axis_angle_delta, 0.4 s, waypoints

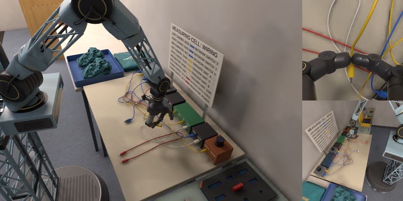R 642 -42 96, 0 3 -100, 83 56 2, 0, tips 0 -15 158, 30 94 176, 0 8 161, -30 95 176. Base. Camera 413 -843 909, 19 76 -62, 97 -23 1

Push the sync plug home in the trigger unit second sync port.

position: 4.4 4.2 -1.1; rotation: 0.02 0.05 1.00 36.1; thumb: 0.0 0.7 -0.4; index: 0.0 0.0 0.0; middle: 0.0 -1.3 -0.9; ring: 0.0 0.0 0.0
base: 0.0 0.0 0.0
